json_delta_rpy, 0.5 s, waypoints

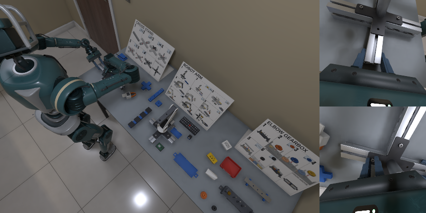R 428 -69 61, 0 1 -100, -27 96 1, 12. L 470 114 24, -16 -72 -68, -98 22 0, 40. Base. Camera -97 -740 1158, 41 20 -89, 53 -85 5

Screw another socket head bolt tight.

{"right": {"position": {"x": -0.4, "y": 0.0, "z": -1.0}, "rotation": {"roll": 0.0, "pitch": 0.0, "yaw": -17.9}, "grip": 0.00}, "left": {"position": {"x": -0.2, "y": -0.1, "z": 0.2}, "grip": 0.25}, "base": {"forward": -0.1, "left": -0.1, "turn_left": 0.0}}
